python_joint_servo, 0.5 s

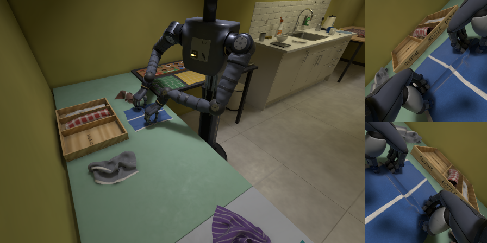R joints -37 53 -7 125 5 -46 52, 321 -329 15, 0 0 -100, 100 -6 0, 22, tips 15 26 125, 21 63 125, 4 61 125, -13 61 122, -28 71 110. L joints 28 1 -78 90 0 -69 50, 380 -165 15, 1 -1 -100, -84 54 -1, 22, tips 15 -26 125, 21 -64 126, 4 -61 125, -13 -58 122, -28 -68 110. Torso joints 786. Base. Camera 996 567 732, -63 -48 -61, -62 78 2
right.servo_j([-0.654, 0.926, -0.129, 2.177, 0.094, -0.795, 0.912])
right.gripper.move(0.022)
right.move_thumb(0.015, 0.026, 0.125)
right.move_index(0.021, 0.063, 0.125)
right.move_middle(0.004, 0.061, 0.125)
right.move_ring(-0.013, 0.061, 0.122)
right.move_little(-0.028, 0.071, 0.110)
left.servo_j([0.493, 0.011, -1.355, 1.572, 0.001, -1.210, 0.875])
left.gripper.move(0.022)
left.move_thumb(0.015, -0.026, 0.125)
left.move_index(0.021, -0.064, 0.126)
left.move_middle(0.004, -0.061, 0.125)
left.move_ring(-0.013, -0.058, 0.122)
left.move_little(-0.028, -0.068, 0.110)
torso.move(0.786)
base.move(0.000, 0.000, 0.000)

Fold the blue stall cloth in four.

right.servo_j([-0.652, 0.925, -0.133, 2.167, 0.096, -0.792, 0.910])
right.gripper.move(0.003)
right.move_thumb(0.015, 0.036, 0.125)
right.move_index(0.021, 0.054, 0.125)
right.move_middle(0.004, 0.052, 0.125)
right.move_ring(-0.013, 0.049, 0.122)
right.move_little(-0.028, 0.060, 0.110)
left.servo_j([0.493, 0.011, -1.356, 1.561, 0.005, -1.212, 0.873])
left.gripper.move(0.002)
left.move_thumb(0.015, -0.037, 0.125)
left.move_index(0.021, -0.052, 0.126)
left.move_middle(0.004, -0.052, 0.125)
left.move_ring(-0.013, -0.047, 0.121)
left.move_little(-0.027, -0.056, 0.110)
